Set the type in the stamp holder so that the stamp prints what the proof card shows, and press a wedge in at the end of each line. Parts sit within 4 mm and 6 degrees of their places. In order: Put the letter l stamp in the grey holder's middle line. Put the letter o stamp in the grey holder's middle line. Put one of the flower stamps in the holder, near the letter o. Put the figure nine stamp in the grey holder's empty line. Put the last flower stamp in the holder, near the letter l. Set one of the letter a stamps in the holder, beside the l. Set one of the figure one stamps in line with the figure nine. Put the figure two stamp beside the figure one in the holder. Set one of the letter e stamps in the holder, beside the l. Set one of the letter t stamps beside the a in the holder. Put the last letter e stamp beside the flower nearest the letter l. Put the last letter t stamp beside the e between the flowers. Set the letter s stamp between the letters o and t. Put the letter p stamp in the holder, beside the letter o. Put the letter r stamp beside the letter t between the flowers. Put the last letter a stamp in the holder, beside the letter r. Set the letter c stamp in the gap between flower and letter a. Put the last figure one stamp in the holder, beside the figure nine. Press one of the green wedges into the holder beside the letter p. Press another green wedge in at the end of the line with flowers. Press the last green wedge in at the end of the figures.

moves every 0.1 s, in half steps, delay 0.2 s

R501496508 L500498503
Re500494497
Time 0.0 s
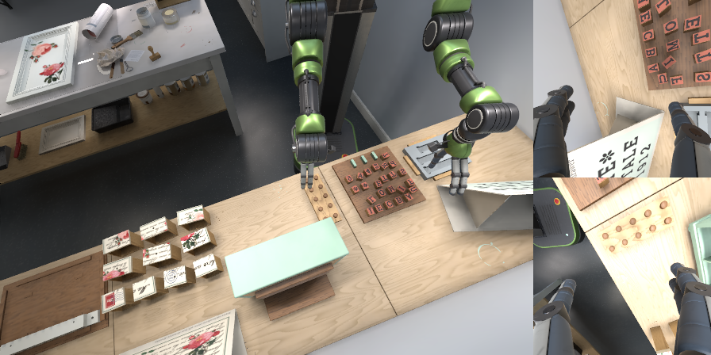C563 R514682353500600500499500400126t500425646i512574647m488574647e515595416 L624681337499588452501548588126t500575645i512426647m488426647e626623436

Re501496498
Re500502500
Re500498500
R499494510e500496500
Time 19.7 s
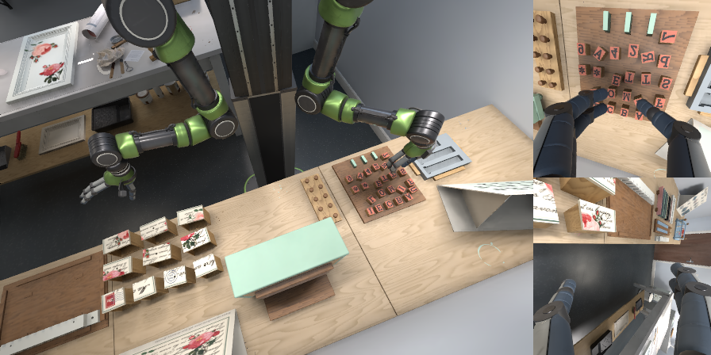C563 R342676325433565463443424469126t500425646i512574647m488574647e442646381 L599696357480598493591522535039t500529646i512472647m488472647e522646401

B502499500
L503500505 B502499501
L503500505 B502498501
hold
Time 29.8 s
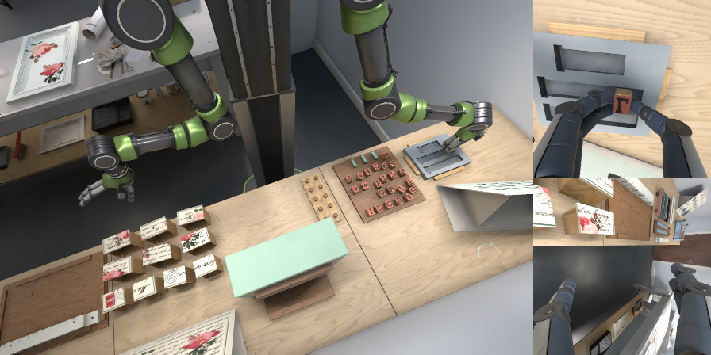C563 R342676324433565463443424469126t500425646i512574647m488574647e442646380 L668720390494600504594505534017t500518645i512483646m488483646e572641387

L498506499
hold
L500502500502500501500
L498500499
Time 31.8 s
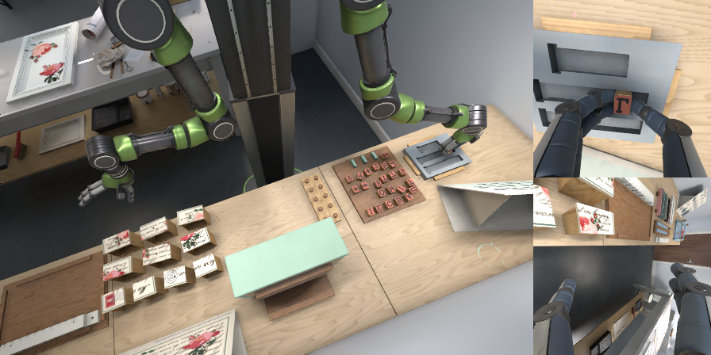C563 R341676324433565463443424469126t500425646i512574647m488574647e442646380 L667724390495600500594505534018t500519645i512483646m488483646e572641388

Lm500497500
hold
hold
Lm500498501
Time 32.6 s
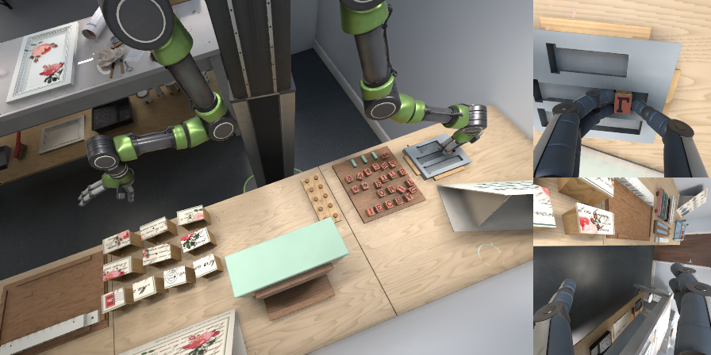C563 R341676324433565463443424469126t500425646i512574647m488574647e442646380 L668724390495600500594505534022t500521645i512481646m488482645e572641388

Lm500496501
L496498502
L496486502
L494472500m500496501
L494456500m500498501
L484456494t500501500m500501500
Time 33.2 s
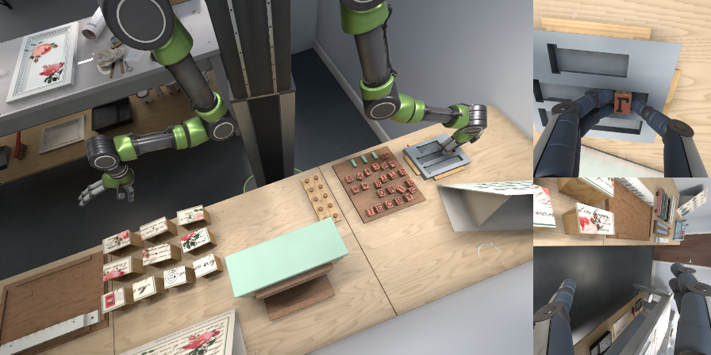C563 R342676324433565463443424469126t500425646i512574647m488574647e442647380 L667723390495600500594505534024t500521645i512479647m488479646e571642388

L470466483m500501500
L449478470498498499500
L425488455
L402494443
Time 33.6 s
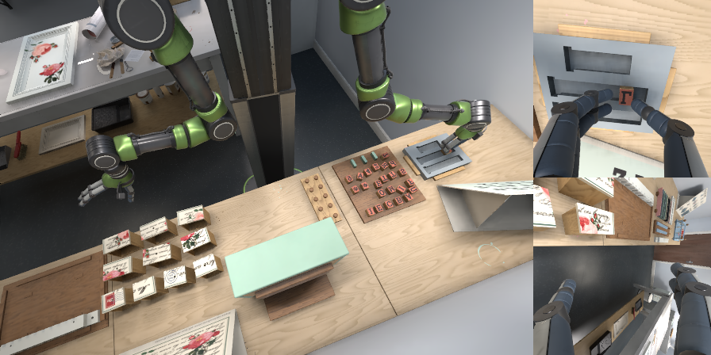C563 R342676324433564463443424469126t500425646i512574647m488574647e442646380 L665717388495600500594504534025t500522645i512479647m488479647e565643387

L384496433497498500500
L373496430
L369496429
L372498428499498502500
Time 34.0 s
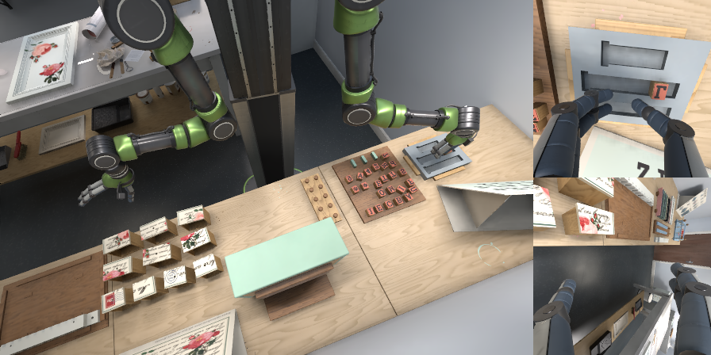C563 R342676324433565463443424469126t500425646i512574647m488574647e442646380 L650716379496600499594504535025t500522645i512479647m488479647e549647387

L376500427499496502500
L377500425
L376500427497498500500
L373500427497498500500
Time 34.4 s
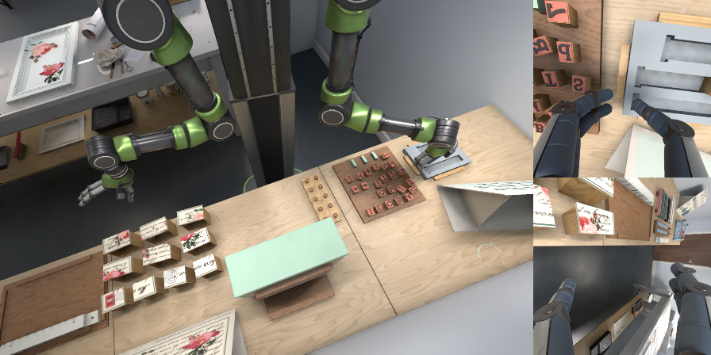C563 R341676324433565463443424469126t500425646i512574647m488574647e442646380 L630716367496600499593504537025t500522645i512479647m488479647e534648391

L373502427
L375502428497498500500
L379502429497498500500
L395504438
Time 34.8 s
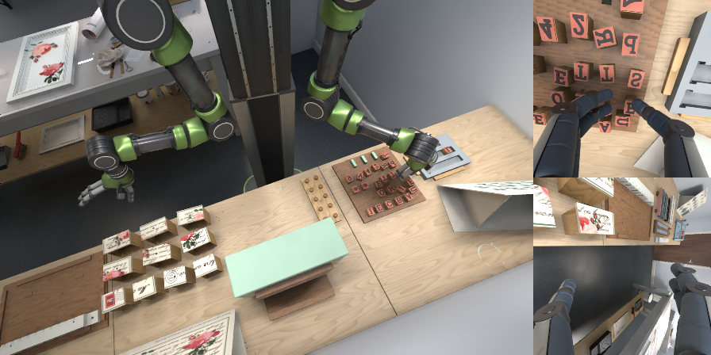C563 R341676324433565463443424469126t500425646i512574647m488574647e442646380 L610716355497600498593504538025t500522645i512479647m488479647e525646399

L416506450499498502500
L442508467499498502500
L466510479
L482508490
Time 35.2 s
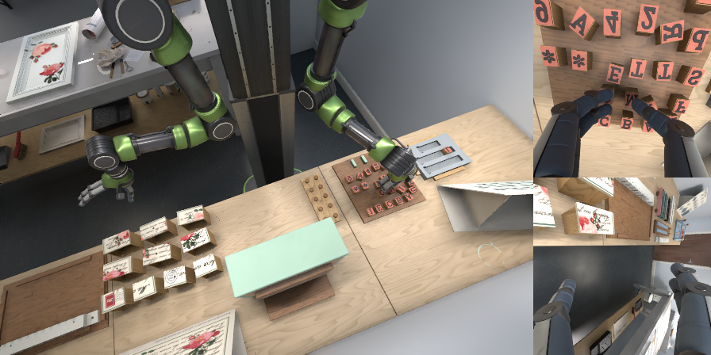C563 R341676324433565463443424469126t500425646i512574647m488574647e442646380 L592716344497600498592503539025t500522645i512479647m488479647e525645405

hold
hold
hold
hold
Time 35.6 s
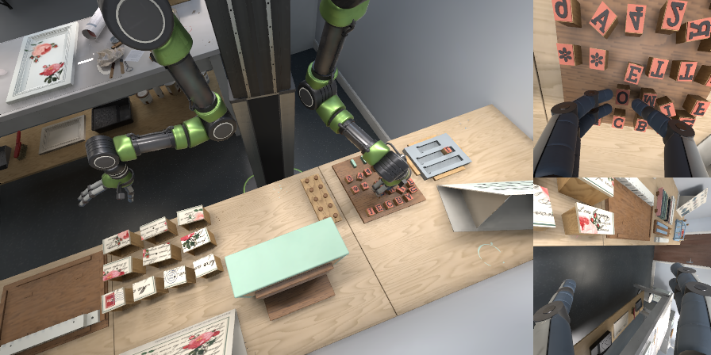C563 R341676324433565463443424469126t500425646i512574647m488574647e442646380 L590718343497600497592504539025t500522645i512479647m488479647e525645406

hold
hold
L502500501
hold
L502502501
hold
L502500501
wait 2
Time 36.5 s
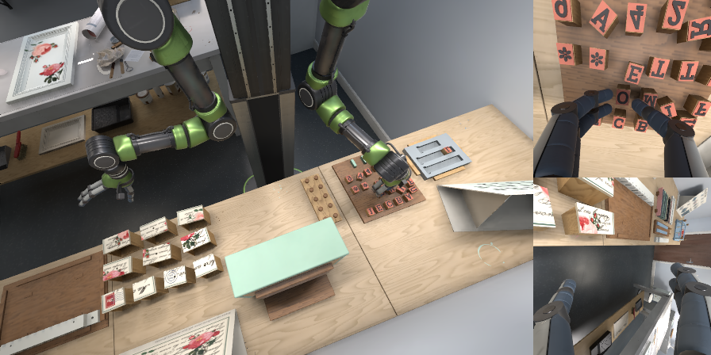C563 R341676324433565463443424469126t500425646i512574647m488574647e442646380 L590718343497600497592504539025t500522645i512479647m488479647e525645406

L500508500
L498516499503500500500
L500524497
L500528497
L501526498
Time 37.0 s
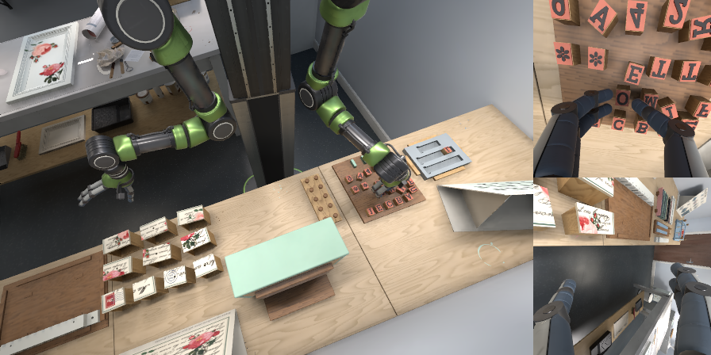C563 R341676324433565463443424469126t500425646i512574647m488574647e442646380 L590720342497600498592504539025t500522645i512479647m488479647e526646405

L500522500
hold
hold
hold
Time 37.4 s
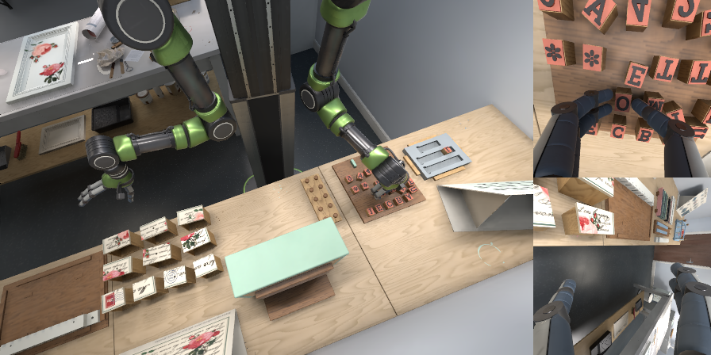C563 R341676324433565463443424469126t500425646i512574647m488574647e442646380 L590724342497600499592504539025t500522645i512479647m488479647e527646404

hold
Lt500495500i500505500m500505500
hold
Lt500495500i500505500m500505500
Lt500499500i500501500m500501500
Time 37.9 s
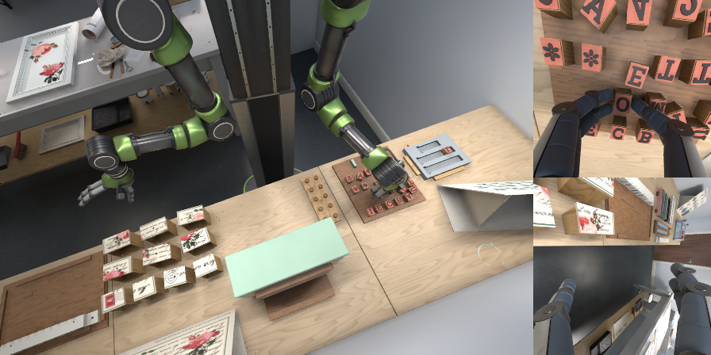C563 R341676324433565463443424469126t500425646i512574647m488574647e442646380 L590724342497600498592504539020t500519646i512482647m488482647e527646404

Lt500496499i500503499m500503499
Lt500493497i500506498m500506498
Lt500491496i500507497m500507497
hold
Li500508497m500508497
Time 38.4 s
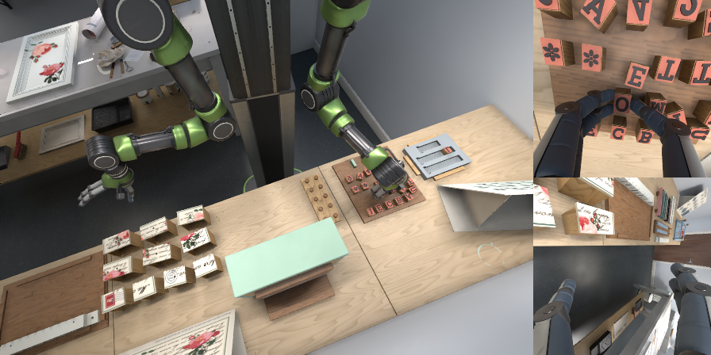C563 R341676324433565463443424469126t500425646i512574647m488574647e442646380 L590724342497600499592504539017t500517645i512483647m488483647e527646404

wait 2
L500490503
L500478503
L500462503
L502450501
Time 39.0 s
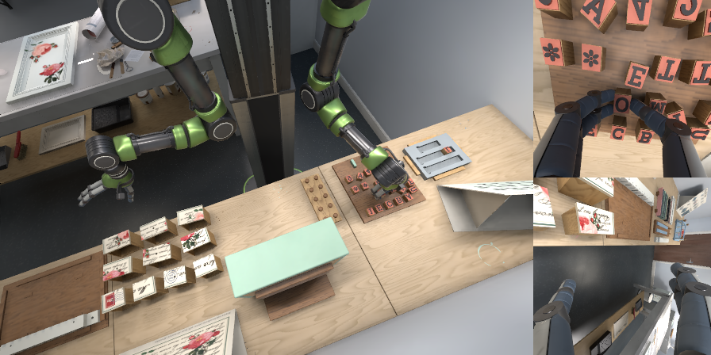C563 R341676324433565463443424469126t500425646i512574647m488574647e442646380 L590723342497600499592504539017t500517645i512483646m488483646e526646404

L505450504
L511456509
L526472522
L544486535
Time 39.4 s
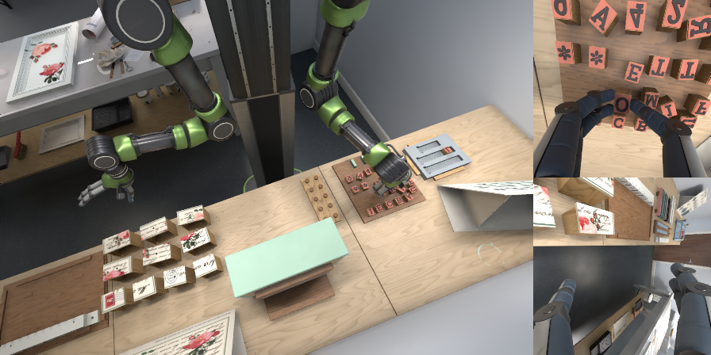C563 R341676324433565463443424469126t500425646i512574647m488574647e442646380 L591715343497600498592504539017t500517645i512483646m488483646e525646405

L570496551
L590498563502502501500
L606500573
L612502579502502501500
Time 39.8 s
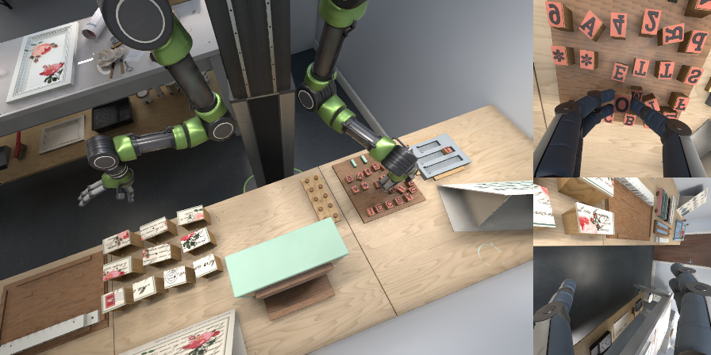C563 R341676324433565463443424469126t500425646i512574647m488574647e442646380 L600713349496600498592504539017t500517645i512483646m488483646e524646402

L615500581500502500500
L618498581500502500500
L618498581501504498500
L619498582503504500500
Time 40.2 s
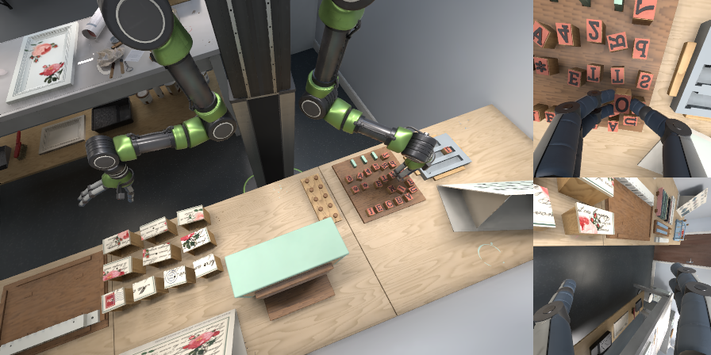C563 R341676324433565463443424469126t500425646i512574647m488574647e442646380 L616714360495600498592506538017t500517645i512483646m488483646e528647394

L616500582
L610500580
L594506572500502500500
L577512557
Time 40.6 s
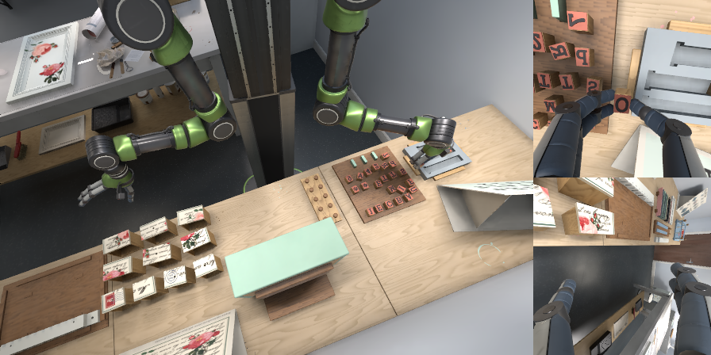C563 R341676324433565463443424469126t500425646i512574647m488574647e442646380 L636714374494600499593506536017t500517645i512483646m488483646e540648389

L550520540
L530526523
L514524512
L506520505501500498500
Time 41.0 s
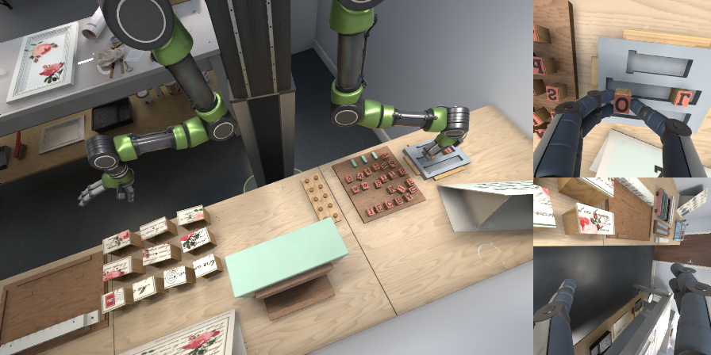C563 R342676324433565463443424469126t500425646i512574647m488574647e442646380 L646716381493600499593507535017t500517645i512483646m488483646e549647388

L500512503
hold
hold
hold
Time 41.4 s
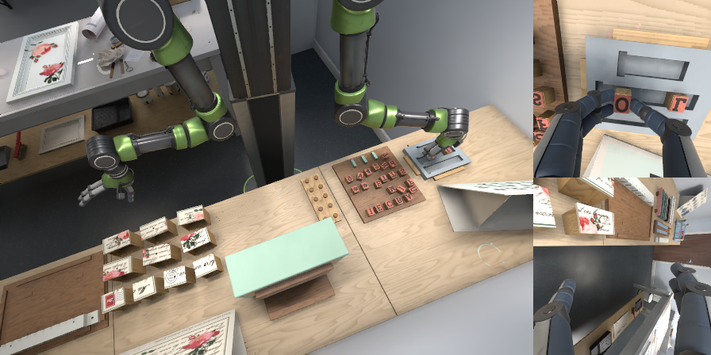C563 R341676324433565463443424469126t500425646i512574647m488574647e442646380 L647719382494600499593506535017t500517645i512483646m488483646e550647388

hold
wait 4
L497500500504500501500
L496500499510502503500
L495502496515502504500
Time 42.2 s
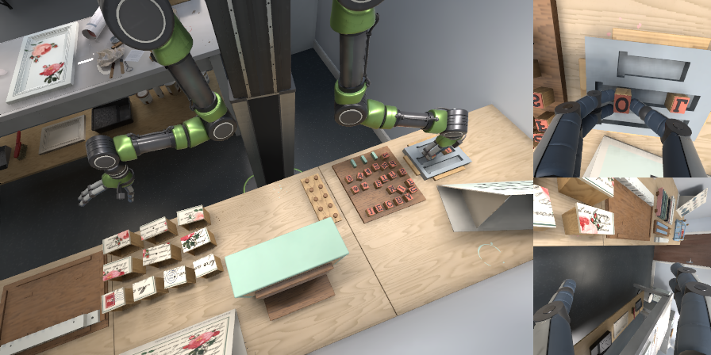C563 R341676324433565463443424469126t500425646i512574647m488574647e442646380 L647719382494600500593506535017t500517645i512483646m488483646e550647388

L498502496516502506500
L498504496513502503500
L500504497509500502500
L498504499504500501500
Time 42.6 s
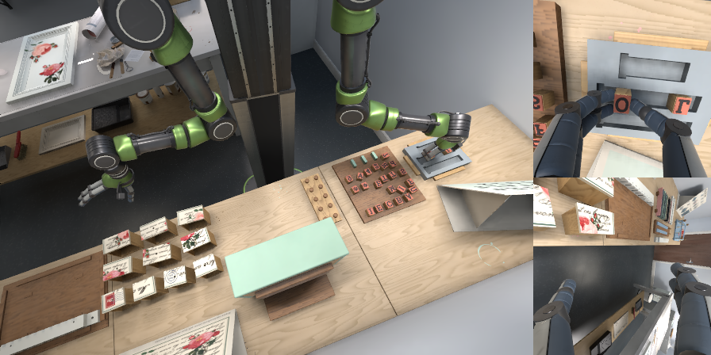C563 R341676324433565463443424469126t500425646i512574647m488574647e442646380 L647720382491599508594505535017t500517645i512483646m488483646e552647387

hold
L498502499
hold
L500502500497500500500
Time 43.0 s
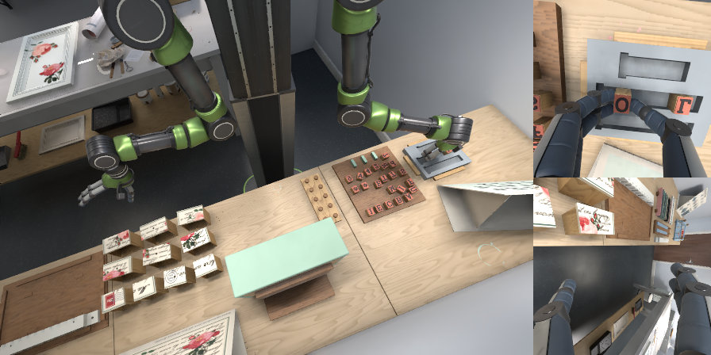C563 R341676324433565463443424469126t500425646i512574647m488574647e442646380 L647721382491599510594505535017t500517645i512483646m488483646e553646386

L499502502494500498500
L499504504491500498500
L498506506488500495500
L498506506488500495500
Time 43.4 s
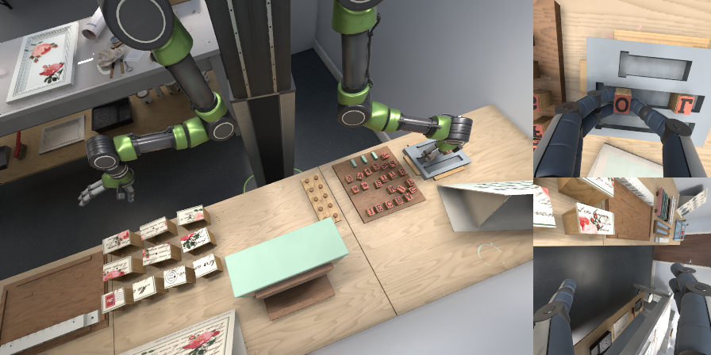C563 R341676324433565463443424469126t500425646i512574647m488574647e442646380 L647721381491599508594505535017t500517645i512483646m488483646e552646387

L496508507488500495500
L498508506490500497500
L496508505
L497506503
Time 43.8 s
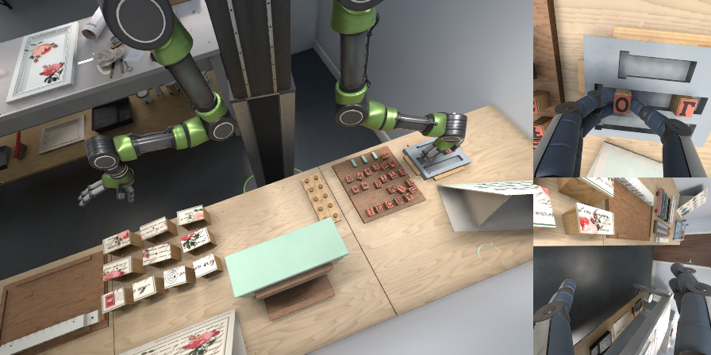C563 R341676324433565463443424469126t500425646i512574647m488574647e442646380 L647723382494600501594506534017t500517645i512483646m488483646e550647388

L499504502498500499500
hold
L499500502
hold
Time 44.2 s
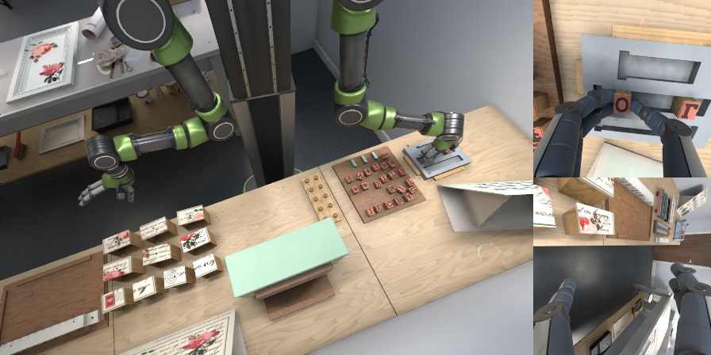C563 R341676324433565463443424469126t500425646i512574647m488574647e442646380 L647724382494600500594505534017t500517645i512483646m488483646e550647388

hold
Lt500496499i500504499m500504499
Lt500499500i500501500m500501500
Lt500501500i500498500m500498500
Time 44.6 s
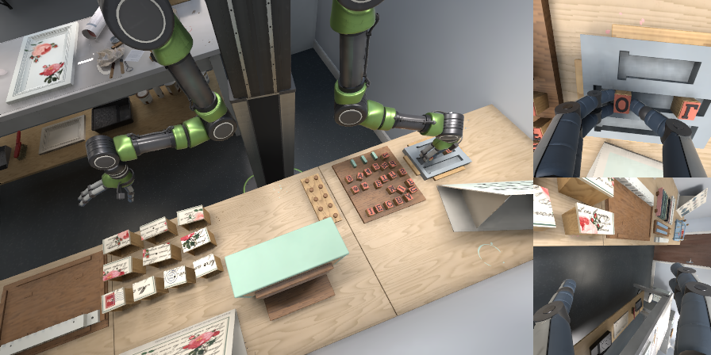C563 R341676324433565463443424469126t500425646i512574647m488574647e442646380 L647724382494600500594505534017t500518645i512483646m488483646e550647388

Lt500502500i500497500m500497500
hold
hold
Lt500501500
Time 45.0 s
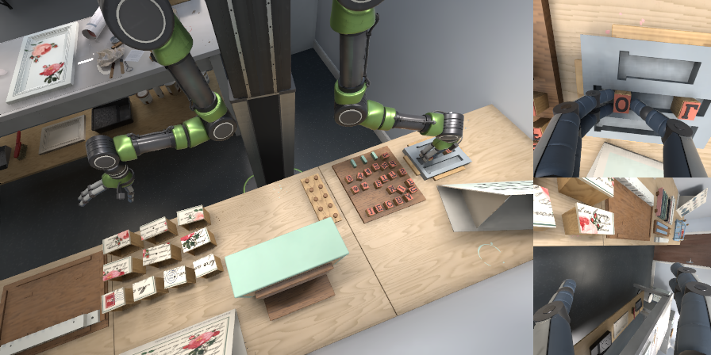C563 R341676324433565463443424469126t500425646i512574647m488574647e442646380 L647724382494600500594505534022t500520645i512480647m488480647e550647388

Lt500501500m500499500
Lt500502500i500499500
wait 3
L499488502
L497476500
L497462500
L496454499
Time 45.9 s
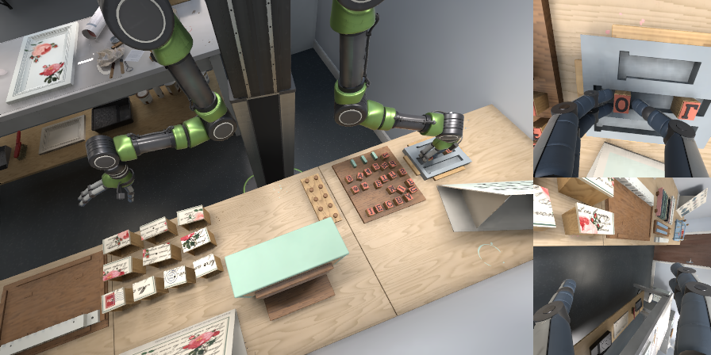C563 R341676324433565463443424469126t500425646i512574647m488574647e442646380 L647723382494600500594505534026t500522645i512479647m488479647e550647388

L488460492
L473472482
L450488466500498500500
L428496449
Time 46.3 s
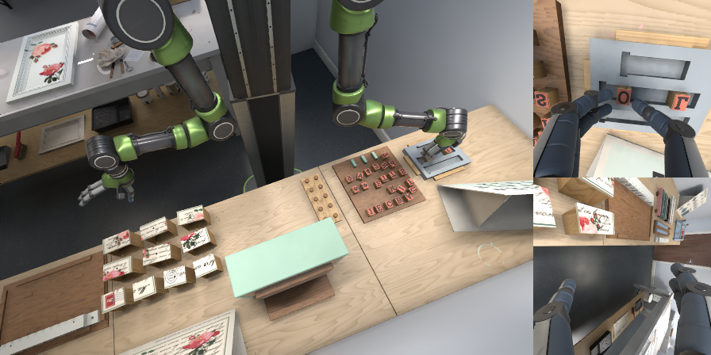C563 R341676324433565463443424469126t500425646i512574647m488574647e442646380 L646717381495600500594505534026t500522645i512479647m488479647e547647388

L410500437
L398500429500498500500
L393502428
L393502428498496499500
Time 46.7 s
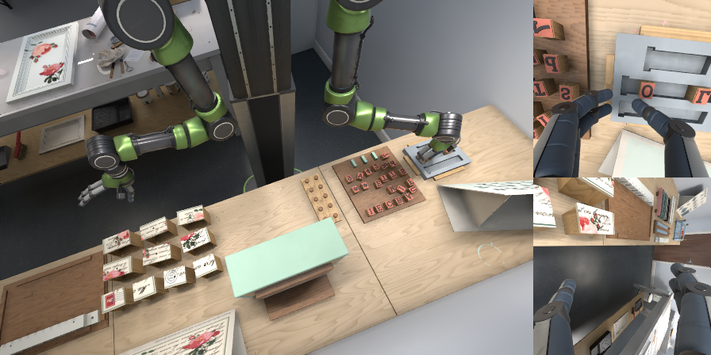C563 R341676324433565463443424469126t500425646i512574647m488574647e442646380 L635716373495600500594505535026t500522645i512479647m488479647e537648390

L392502430
L388500431
L384498436497498500500
L380498441
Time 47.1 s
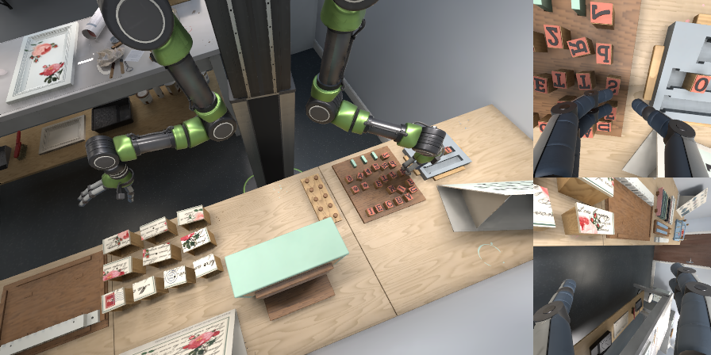C563 R341676324433565463443424469126t500425646i512574647m488574647e442646380 L615716360496600500593504537026t500522645i512479647m488479647e527647395

L377498444499498502500
L376498448499496502500
L373498458
L370498474
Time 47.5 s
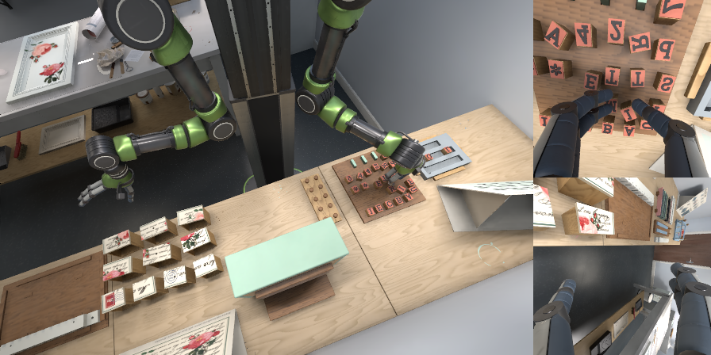C563 R341676324433565463443424469126t500425646i512574647m488574647e442646380 L598716351496600499593504537026t500522645i512479647m488479647e522645405

L372502491499498502500
L380504503499498502500
L401508508
L423510511499498502500
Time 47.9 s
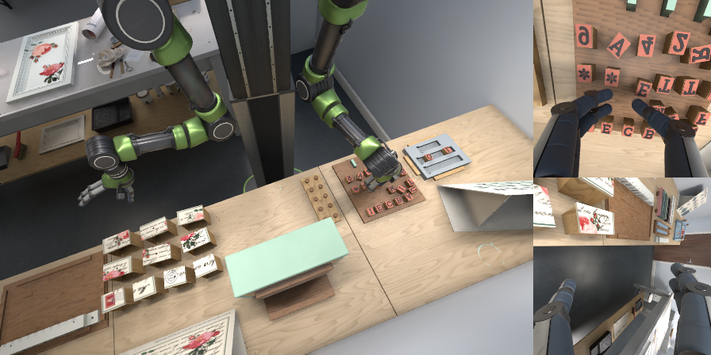C563 R341676324433565463443424469126t500425646i512574647m488574647e442646380 L578716347497600499592503539026t500522645i512479647m488479647e524643417

L452510507
L473508504
L489506501
hold
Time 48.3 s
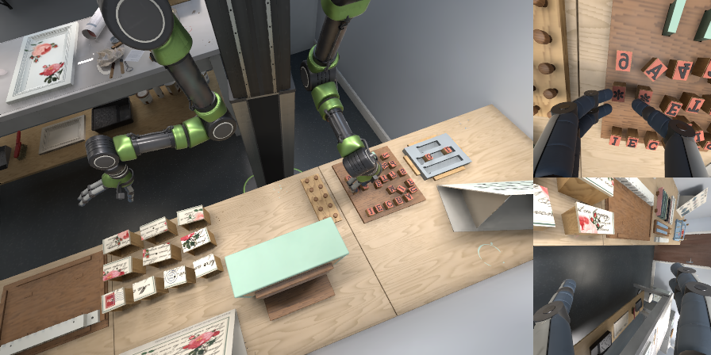C563 R341676324433565463443424469126t500425646i512574647m488574647e442646380 L566717348497600499592503540026t500522645i512479647m488479647e528641423

hold
hold
hold
hold
hold
